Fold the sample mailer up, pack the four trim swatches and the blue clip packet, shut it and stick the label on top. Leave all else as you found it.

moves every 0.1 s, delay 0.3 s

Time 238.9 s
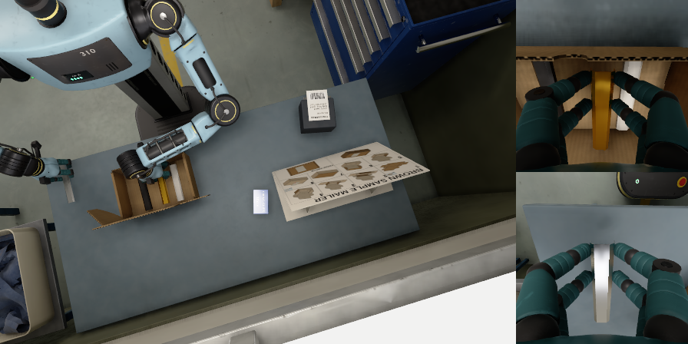C583 R329760276500600499595500531022t518482631i519520631m481519631r481481631e266675306 L411768277502600501596498529021t518519630i519482631m481481631r481519631e473712322

R537479497499501500500 L501498501r500502500
R539484500 L501487501
R541488502 L501474501i500498500r500501500
R542492505 L501458501m500499500r500501500
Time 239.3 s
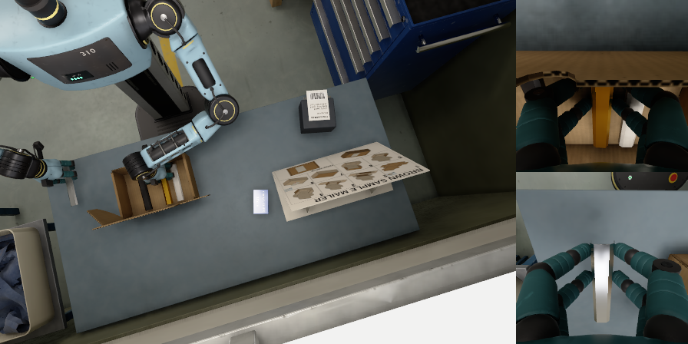C583 R339751274500600499595500530022t518482631i519520631m481519631r481481631e270683300 L411772277501600500596499529025t518521631i519480631m481479631r481521631e473713322

R542495506 L502446501t500501500i500498500m500499500r500502500
R542497507500500499500 L509442504
R543499508 L519446508501501500500t500503500i500497500m500497500r500503500
R543499509 L535463514501502500500
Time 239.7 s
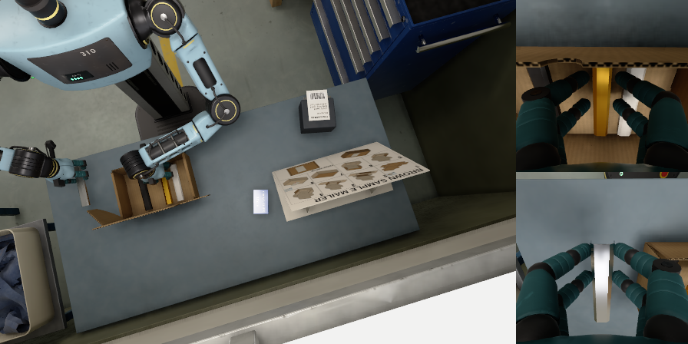C583 R352747274500600499596500529022t518482631i519520631m481519631r481481631e280695291 L411763277501600499596499529027t518522631i519478631m481478631r481522631e475710321

R544499510 L549481518501503500500t500504500i500497500m500496500r500503500
R543499509e543517481 L559493521501503499500
R543499508e543514483 L563498523501504499500t500503500i500497500m500497500r500504500e546484543
R542500505 L564500524501504499500t500502500r500503500e544480548
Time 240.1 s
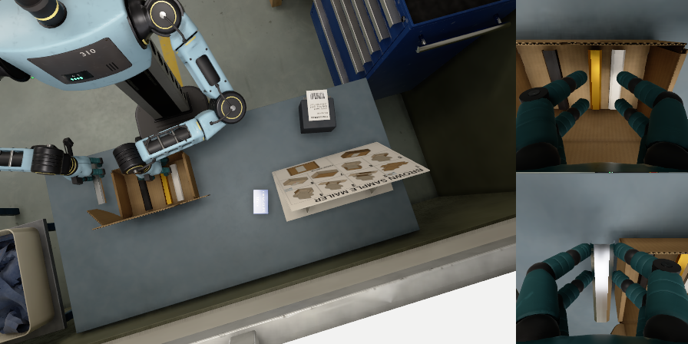C583 R366747277501600499596500529022t518482631i519520631m481519631r481481631e293704284 L418747280500600499596500528033t518524631i519475631m481476631r481524631e483705324

R541501503 L564501524501504500500t500503500i500496500m500497500r500504500e541478552
R541501498 L564501524501504500500m500497500e537476554
R541502494 L564501523500504499500t500504500i500496500m500496500r500504500
R541503490 L565502519500504499500
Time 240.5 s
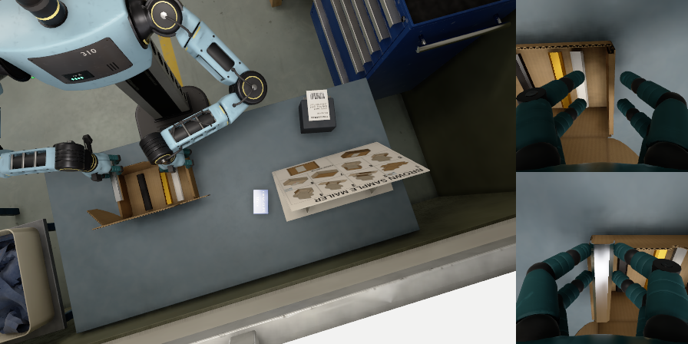C583 R380747279500600499596500529022t518482631i519520631m481519631r481481631e307708279 L439746287501600499597499524039t518528631i519473631m481473631r481528631e498699339

R539507488 L565503513500504499500t500505500i500495500m500495500r500505500
R531517489 L564506501501505499500
R522527491 L561507488501505499500t500505500i500495500m500495500r500505500
R511536496 L555511473500505499500i500496500m500496500
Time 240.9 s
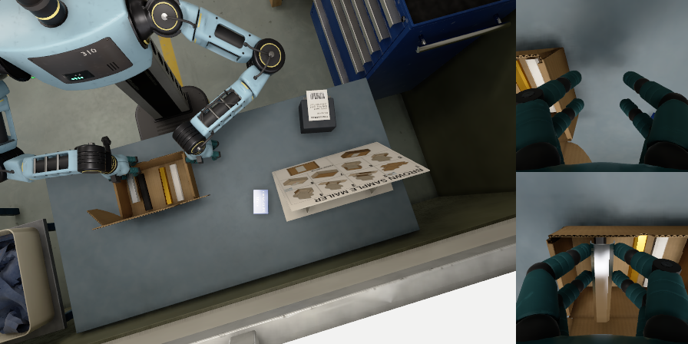C583 R394748277500600499596500529022t518482631i519520631m481519631r481481631e321710276 L460747294500600499598500519046t518531631i519469631m481469631r481531631e507690357

R504540498 L548513462500505499500t500504500i500495500m500495500r500505500
R500541500 L540515453500505499500
R498540501 L534515448500505499500t500504500i500495500m500495500r500505500
R497534501i501494498r501507497 L530517445499505499500
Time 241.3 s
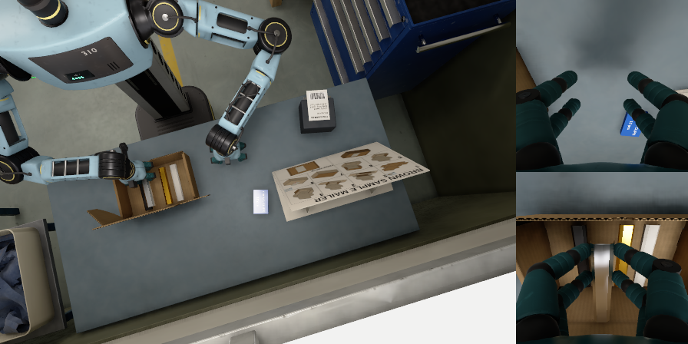C583 R402757274500600499596500529022t518482631i519520631m481519631r481481631e326712278 L480750290500600500599500513056t518536631i519464631m481464631r481536631e508688359

R497526501t500502499i500495499m500495498r500505498 L526517446499505499500t500503500i500496500m500496500r500503500
R497516501t500501500i500498500m500498500r500502500 L521514455499504499500t500502500r500502500
R498507501t500499500i500501500m500501500r500499500 L515510465499503498500
Rt500497500i500503500m500503500r500497500 L508505479498502498500
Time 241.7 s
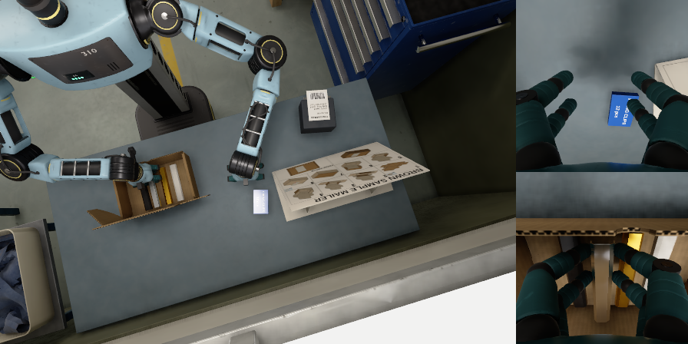C583 R402770274500600499596500529022t518482631i519520631m481519631r481482631e325715280 L493756273500600501600500508064t518540631i519460631m481460631r481540631e503694346

hold
hold
Rt500499500r500498500
Rt500499500
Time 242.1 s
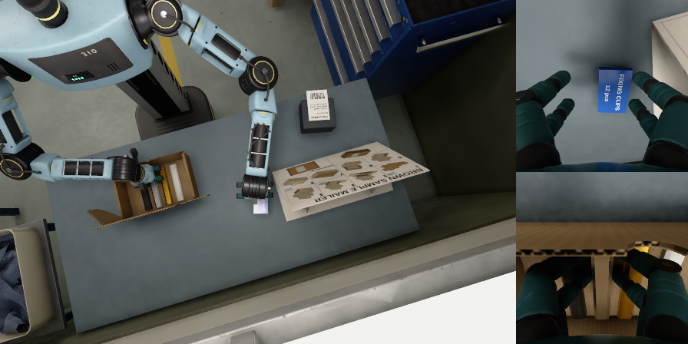C583 R402772274501600499596500529026t518480631i519521631m481521631r481480631e325716281 L499759262500600500600500504067t518542631i519458631m481458631r481541631e499695338

L499499500500500500500
hold
hold
hold
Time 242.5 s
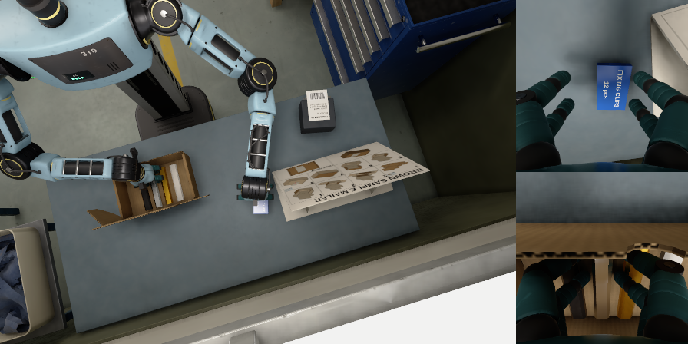C583 R402772274501600499596500529029t518478631i519523631m481522631r481478631e325716281 L499759261501600500600499504067t518542631i519458631m481458631r481542631e499695338

hold
L498499501
hold
L498498501
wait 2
R499487501 L502503496
R499473501 L505507491
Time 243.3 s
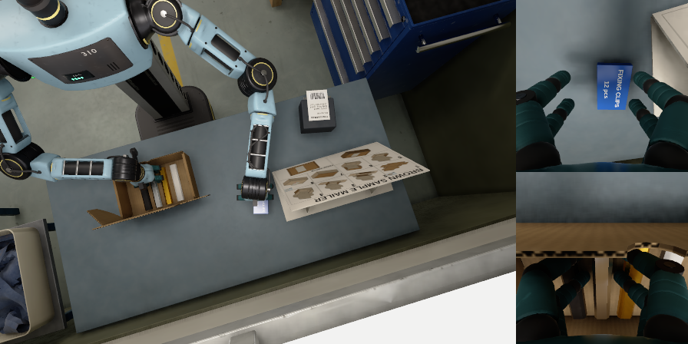C583 R402772274501600499596500529029t518478631i519523631m481522631r481477631e325716281 L499759261501600500600499504067t518542631i519458631m481458631r481542631e499695337

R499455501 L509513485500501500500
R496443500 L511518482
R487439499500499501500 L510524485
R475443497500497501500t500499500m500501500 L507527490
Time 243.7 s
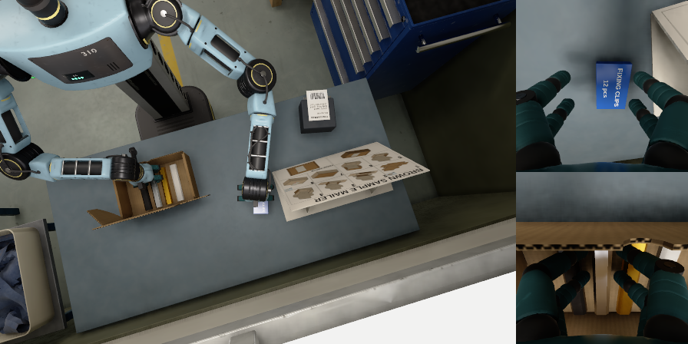C583 R402767274501600499596499529029t518478631i519523631m481522631r481477631e325714279 L500761259501600500600499504067t518542631i519458631m481458631r481542631e497696334

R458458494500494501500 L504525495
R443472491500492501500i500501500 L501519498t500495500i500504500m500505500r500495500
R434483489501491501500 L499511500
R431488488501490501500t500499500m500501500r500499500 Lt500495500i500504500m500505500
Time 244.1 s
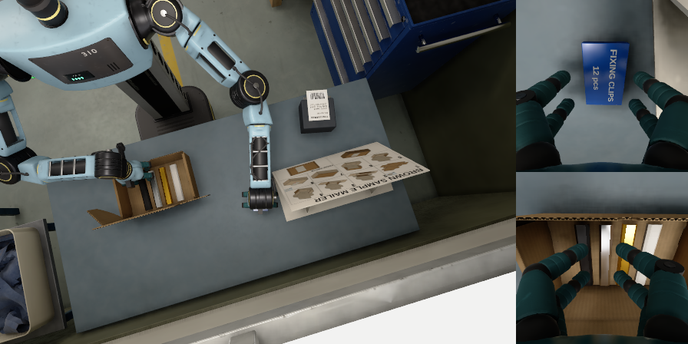C583 R397748273501600498595499531029t518477631i519523631m481522631r481477631e320709276 L503769254500600500600500503067t518542631i519458631m481458631r481542631e491698328

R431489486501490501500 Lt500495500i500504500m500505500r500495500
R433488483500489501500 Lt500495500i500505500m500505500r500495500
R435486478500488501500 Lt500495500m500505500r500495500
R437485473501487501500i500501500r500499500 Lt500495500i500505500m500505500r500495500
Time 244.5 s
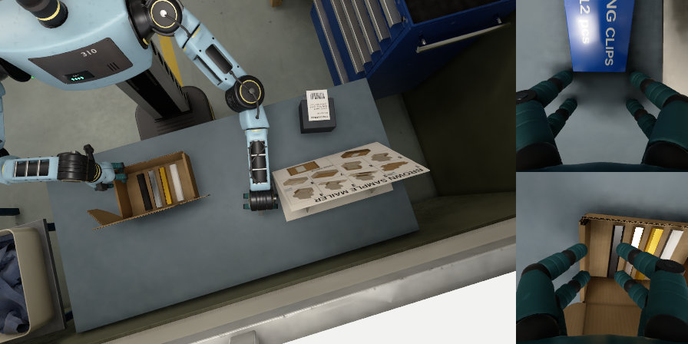C583 R377742269502600499591499541031t518476631i519523631m481523631r481477631e299703279 L503773254501600500600499503059t518537631i519461631m481462631r481537631e490699327

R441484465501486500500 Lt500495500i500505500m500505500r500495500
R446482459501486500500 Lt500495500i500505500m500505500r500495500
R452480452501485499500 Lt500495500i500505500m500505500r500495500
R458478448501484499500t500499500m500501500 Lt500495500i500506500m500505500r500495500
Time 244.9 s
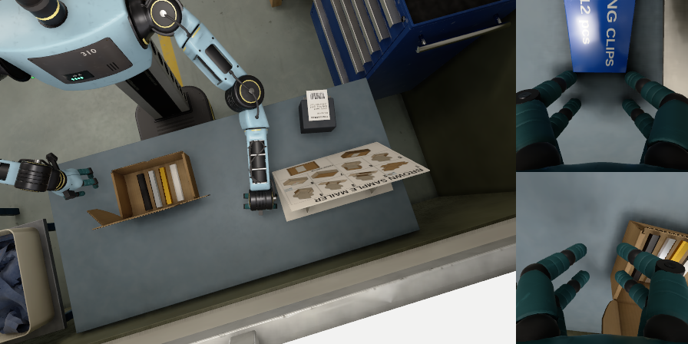C583 R356738262501600499585499553032t518476631i519524631m481524631r481476631e282692287 L503773254501600500600499503049t518531631i519466631m481468631r481532631e490699327

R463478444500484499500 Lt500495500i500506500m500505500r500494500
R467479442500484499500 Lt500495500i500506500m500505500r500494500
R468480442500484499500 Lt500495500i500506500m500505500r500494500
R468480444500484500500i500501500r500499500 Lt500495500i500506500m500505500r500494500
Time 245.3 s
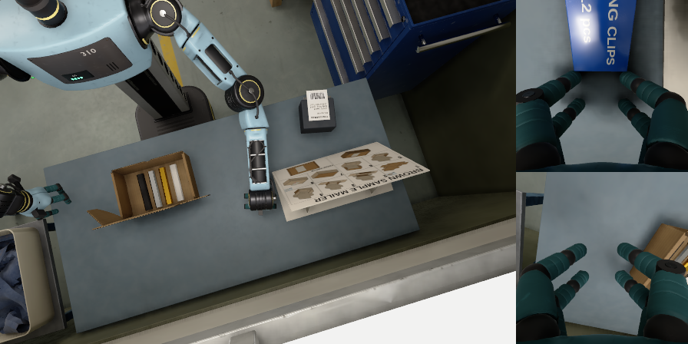C583 R340731245503600502574496567033t518476631i519524631m481524631r481476631e278686289 L503773254501600500600499503037t518525631i519472632m481473631r481527631e490699327

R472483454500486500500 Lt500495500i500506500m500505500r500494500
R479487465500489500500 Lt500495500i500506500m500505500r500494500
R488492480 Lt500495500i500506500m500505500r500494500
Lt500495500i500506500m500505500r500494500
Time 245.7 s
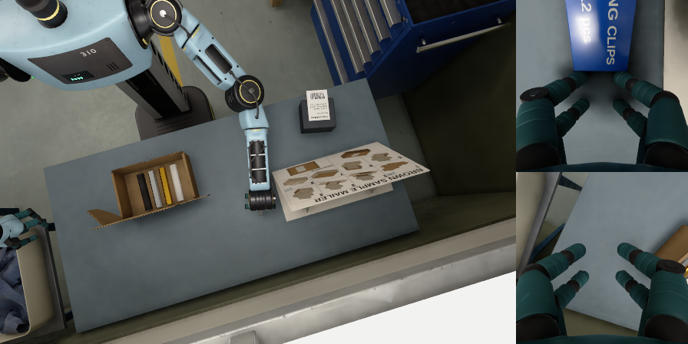C583 R329725226505600504560494579034t518475631i519525631m481525631r481475631e283685283 L503773254501600500600499503024t518519631i519478631m481478631r481520631e490699327

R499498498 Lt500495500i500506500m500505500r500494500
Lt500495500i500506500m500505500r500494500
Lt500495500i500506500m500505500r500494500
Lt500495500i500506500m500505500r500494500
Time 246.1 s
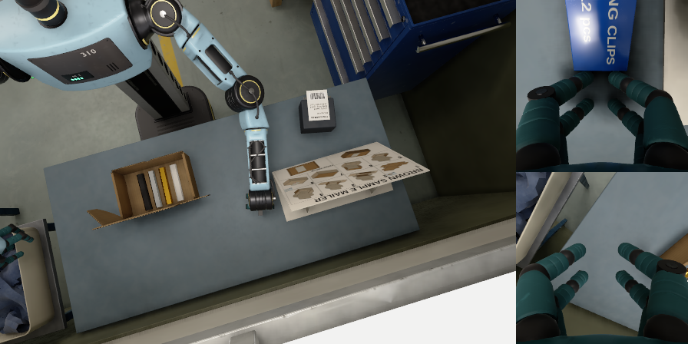C583 R325722219505600505554493584034t518475631i519525631m481525631r481475631e286685281 L503773254501600500600499503012t518513631i519485632m481484631r481513631e490699327

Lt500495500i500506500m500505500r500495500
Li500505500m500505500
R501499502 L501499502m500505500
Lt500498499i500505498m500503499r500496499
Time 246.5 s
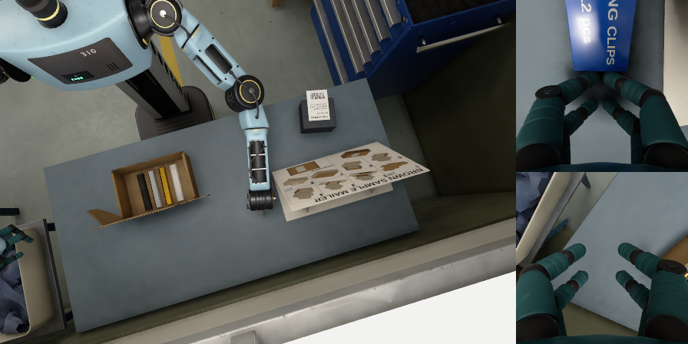C583 R325722218504600504554494584034t518475631i519525631m481525631r481475631e286685281 L503773254501600500600499503000t518507631i519491632m481489631r481507631e490699327

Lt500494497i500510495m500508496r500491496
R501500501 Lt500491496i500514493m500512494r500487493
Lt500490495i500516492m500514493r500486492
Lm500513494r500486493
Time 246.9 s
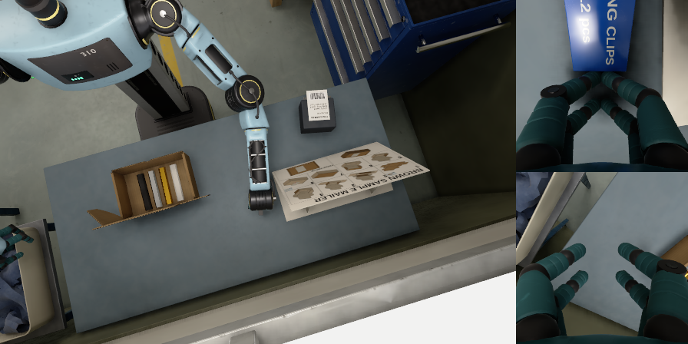C583 R325722219504600504554494584034t518475631i519525631m481525631r481475631e286685281 L503773254501600500600499503000t518506631i519493632m481492631r481505632e490699328

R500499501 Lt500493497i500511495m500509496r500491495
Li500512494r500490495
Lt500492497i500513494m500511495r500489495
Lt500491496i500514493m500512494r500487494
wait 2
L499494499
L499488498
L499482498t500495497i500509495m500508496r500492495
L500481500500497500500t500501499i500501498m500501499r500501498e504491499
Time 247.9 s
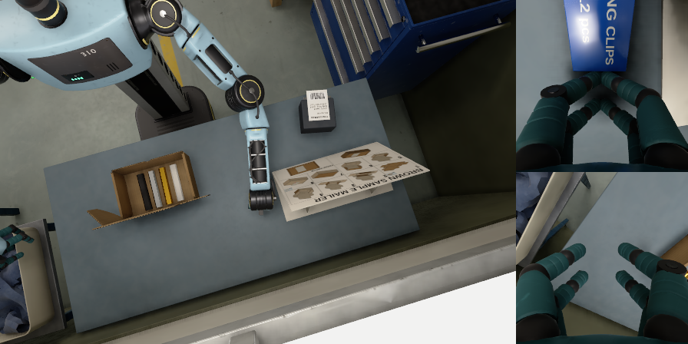C583 R326722218504600504554494584034t518475631i519525631m481525631r481475631e286685281 L503772254501600500600499503000t518505631i519494632m481493631r481504631e490699328

L500485501500479500500t500514500i500487499m500488500r500515500e503493500
L500492502500457500500t500506500i500495499m500496500r500507500e501497499
L500497502500441500500t500516500i500484500m500485500r500517500e498501499
L500499501499434501500t500505500i500494500m500495500r500506500
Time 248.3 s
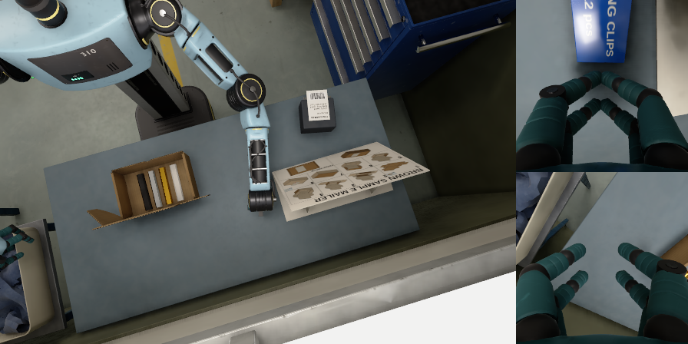C583 R326722218504600504554494584034t518475631i519525631m481525631r481475631e286685281 L503767253501600500600499509000t518508631i519492631m481491631r481507630e492697328

L500499501499432501500t500516500i500484500m500484500r500516500
L500500502499432501500t500505500i500495500m500494500r500506500
L500499502500432500500t500515500i500484500m500484500r500516500
L499500504500435500500t500504500i500495500m500495500r500505500
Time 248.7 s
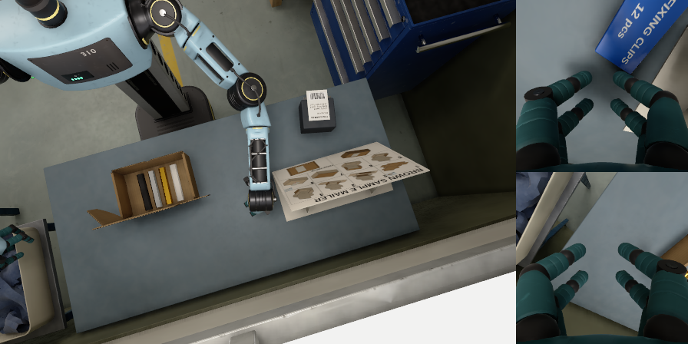C583 R326722218504600504554494584034t518475631i519525631m481525631r481475631e286685281 L503766253501600500570500571025t518521631i519480631m481480631r481520631e492698328

L499500514500453500500t500515500i500484500m500484500r500515500
L499501526t500504500i500495500m500495500r500505500
L499501537t500515500i500484500m500484500r500516500e522501536
L499501540t500504500i500495500m500495500r500505500
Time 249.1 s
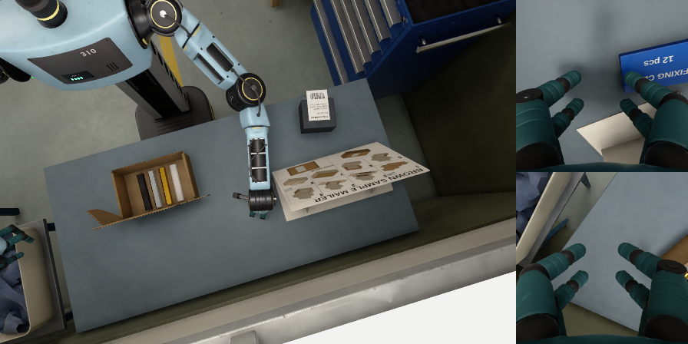C583 R326722218504600504554494584034t518475631i519525631m481525631r481475631e286685281 L503766253500600500505500600048t518532631i519468631m481468631r481532631e492699329

L498505538500500501500t500515500i500484500m500484500r500516500
L498511532t500516500i500483500m500483500r500517500
L499515521
L499516511
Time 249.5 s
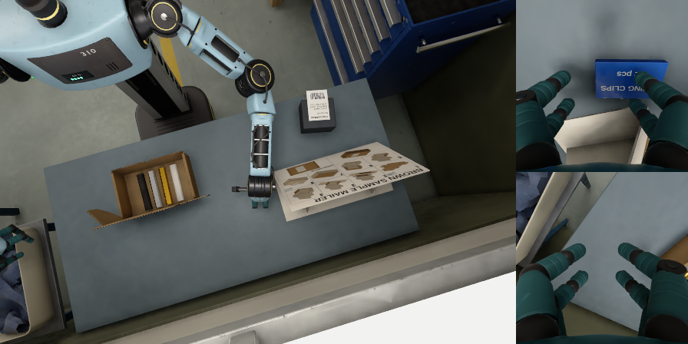C583 R326722219504600504554494584034t518475631i519525631m481525631r481475631e286684281 L502767265501600500497500600071t518544631i519457631m481457631r481543631e499700342

L499512504
hold
hold
hold
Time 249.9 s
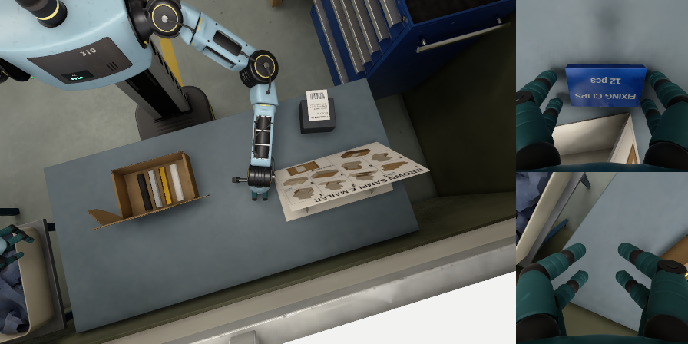C583 R326722218504600504554494584034t518475631i519525631m481525631r481475631e286684281 L502772270500600500497500600100t518558631i519442631m481442632r481558632e500701346

hold
L500501502
L500502503
L500502504
hold
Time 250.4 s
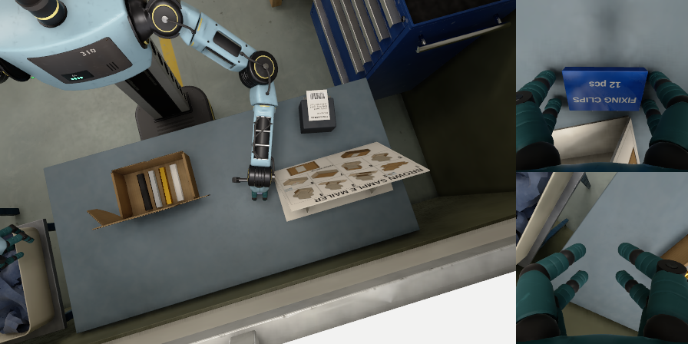C583 R326722218504600504554494584034t518475631i519525631m481525631r481475631e286684281 L502773270500600500498500600101t518559631i519441631m481441632r481558632e500701346

L500500502
hold
Lt500495500i500505500m500505500r500495500
Lt500499500i500502500m500502500r500498500
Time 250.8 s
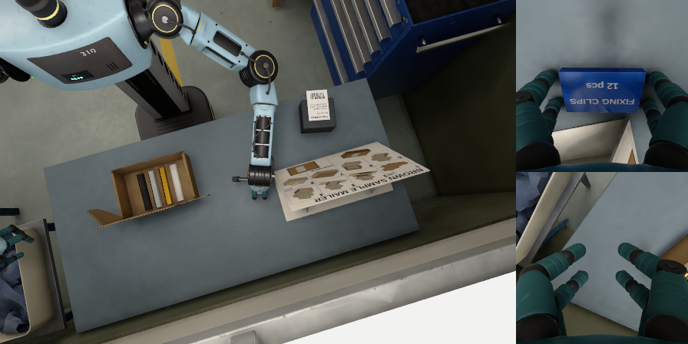C583 R326722218504600504554494584034t518475631i519525631m481525631r481475631e286684281 L502773271500600500498500600101t518559631i519441631m481441632r481558632e500701347

Lt500496501i500507501m500507501r500493501
Lt500496500i500504500m500503500r500496500
Lt500496499
Li500502499m500502499r500498499
Lt500497499i500503499m500503499r500497499
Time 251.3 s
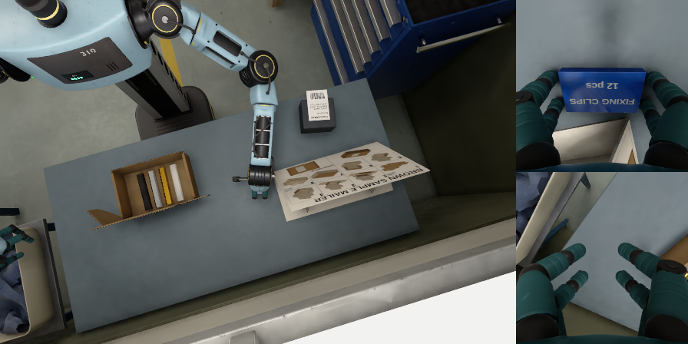C583 R326722218504600504554494584034t518475631i519525631m481525631r481475631e286684281 L502773271500600500498500600092t518555632i519447632m481447632r481554632e500701347

Lt500497500i500498499
Li500503501r500497501
Lt500495501i500508501m500507501r500493501
Lr500494501
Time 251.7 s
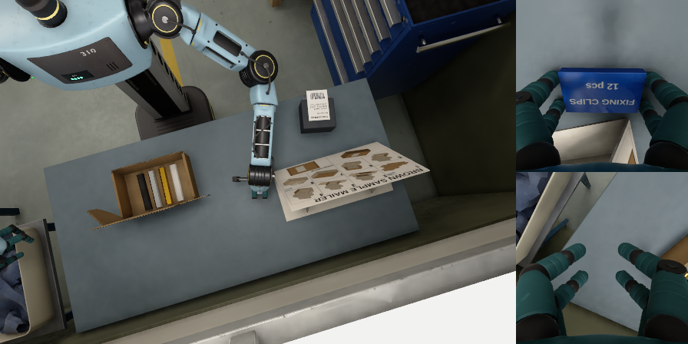C583 R326722218504600504554494584034t518475631i519525631m481525631r481475631e286684281 L502774271500600500498500600088t518551631i519448631m481448631r481552631e500701347

L500498501
L500494501
L498490503
L496486506500501500500
L491486512500505500500
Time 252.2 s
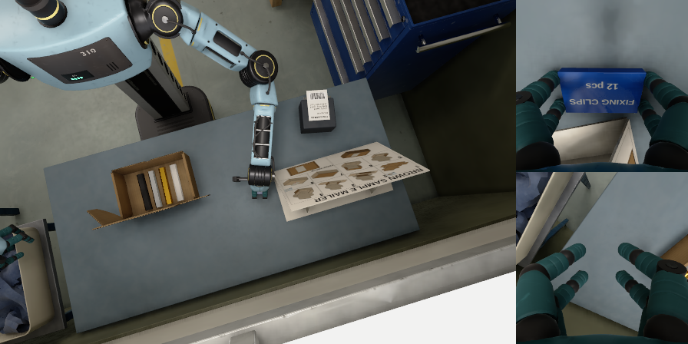C583 R326722218504600504554494584034t518475631i519525631m481525631r481475631e286684281 L502773271500600500498500600086t518551631i519449631m481449631r481551631e500701347

L485488519500512500500
L481491526500518500500
L478494530500522500500
L479496529501522500500
